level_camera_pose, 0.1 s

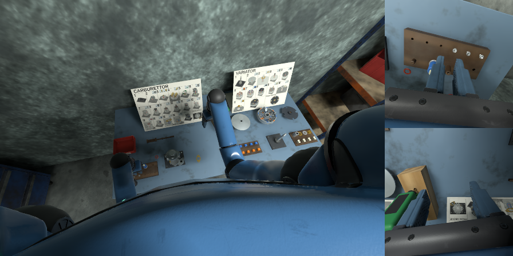R 102 736 414, 0 100 0, -92 0 -39, 70. L -303 845 163, 0 100 0, -96 0 -27, 19. Base. Camera 930, 0 89 46, 100 0 0
R526684354500600500408500461070 L424711291500600500404500473019 B500500500

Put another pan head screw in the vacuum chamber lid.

L422715290500600500402500478019
